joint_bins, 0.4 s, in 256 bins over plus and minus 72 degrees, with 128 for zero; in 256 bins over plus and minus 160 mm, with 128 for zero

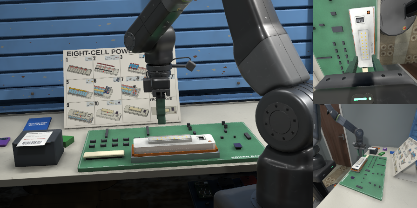R joints -26 35 94 0 51 -51, 497 137 126, 0 0 -100, -97 23 0, 41. Torso joints 474. Camera -613 470 476, 93 -27 -26, -29 -96 -4

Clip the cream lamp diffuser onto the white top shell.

114 138 108 128 137 142 96 128
